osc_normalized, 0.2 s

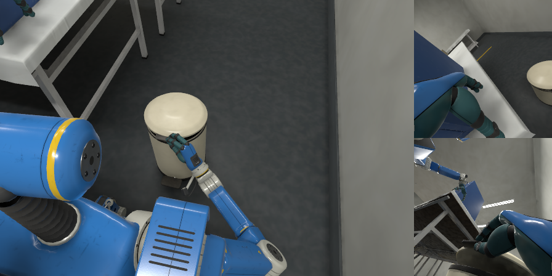R 462 -53 389, 46 89 -8, 17 0 99, 1, tips 15 38 124, 21 53 125, 5 54 125. L 441 299 805, 0 0 -100, -100 0 0, 96, tips 15 12 123, 21 -106 124, 4 -106 125. Base. Camera -25 -290 1220, 54 11 -84, 24 -97 3

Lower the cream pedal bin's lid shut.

[-0.005, 0.001, -0.076, -0.003, -0.066, 0.001, 1.00, 0.000, 0.000, 0.000, 0.000, 0.000, 0.000, 0.000, 0.000, 0.000, 0.000, 0.000, 0.000, 0.000, 0.000, 0.000, -1.00, 0.000, 0.000, 0.000, 0.000, 0.000, 0.000, 0.000, 0.000, 0.000, 0.000, 0.000, 0.000]
